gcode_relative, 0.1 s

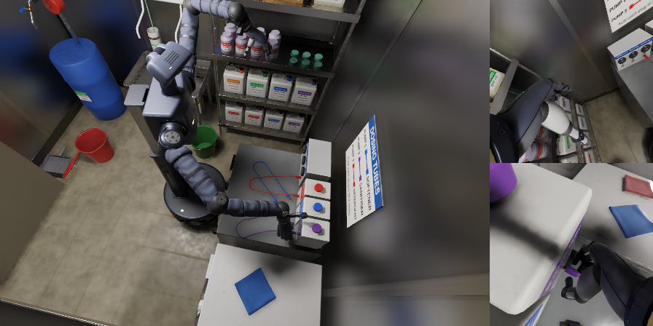R 657 -502 38, 41 21 -89, -9 -96 -27, 17, tips 17 25 106, 17 69 108, 6 44 74, -10 40 63, -22 40 58. L 442 270 524, 0 0 -100, -100 0 0, 96, tips 15 12 123, 21 -106 124, 4 -106 125, -13 -107 122, -28 -104 102. Base. Camera 368 -807 1303, 2 49 -87, 100 1 4

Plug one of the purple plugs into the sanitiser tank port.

T1 G91 G1 X-0.8 Y-0.9 Z1.1 A-0.3 B0.3 C-0.8 S16.5
